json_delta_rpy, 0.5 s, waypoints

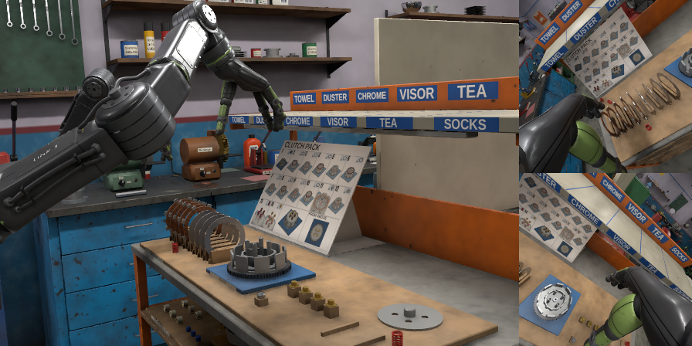R 567 -165 346, 0 0 -100, 100 0 0, 96, tips 15 -12 123, 21 106 124, 4 106 125, -13 107 122, -28 104 102. L 487 246 261, 0 0 -100, -100 0 0, 96, tips 15 12 123, 20 -106 124, 4 -93 125, -13 -100 122, -28 -102 103. Base. Camera 70 -1104 398, 48 87 -14, 87 -49 -5

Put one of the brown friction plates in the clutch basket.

{"right": {"position": {"x": 0.0, "y": 0.0, "z": 0.1}, "rotation": {"roll": 0.1, "pitch": 0.0, "yaw": 0.0}}, "left": {"position": {"x": 0.0, "y": 0.1, "z": 0.0}, "rotation": {"roll": 0.1, "pitch": 0.0, "yaw": 0.0}, "grip": 0.74, "index": {"index_x": -3.9, "index_y": 0.0, "index_z": 0.1}, "middle": {"middle_x": 1.8, "middle_y": 49.6, "middle_z": -47.3}, "ring": {"ring_x": 3.0, "ring_y": 60.7, "ring_z": -52.6}, "little": {"little_x": 6.3, "little_y": 63.4, "little_z": -43.5}}}
